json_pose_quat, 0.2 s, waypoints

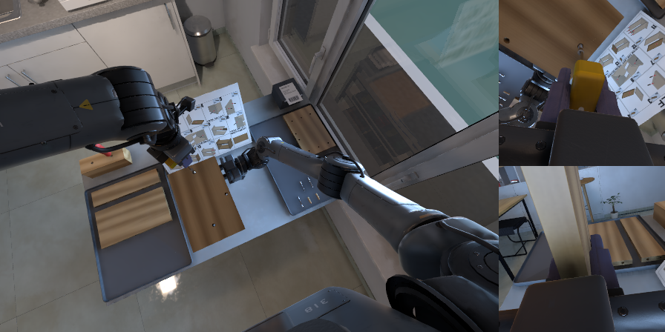R 466 39 207, 0 100 2, 100 0 0, 20. L 465 58 441, 2 2 -100, 89 46 2, 26. Base. Camera 209 -21 962, 30 -13 -94, -40 -92 0
{"right": {"position": [0.466, 0.039, 0.207], "rotation": [0.506, -0.495, -0.495, -0.504], "gripper": 0.020}, "left": {"position": [0.465, 0.058, 0.441], "rotation": [0.003, 0.521, 0.854, 0.012], "gripper": 0.026}, "base": [0.000, 0.000, 0.000]}

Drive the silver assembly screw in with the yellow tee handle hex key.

{"right": {"position": [0.467, 0.039, 0.206], "rotation": [0.504, -0.499, -0.496, -0.501], "gripper": 0.000}, "left": {"position": [0.464, 0.058, 0.442], "rotation": [0.003, 0.520, 0.854, 0.013], "gripper": 0.000}}
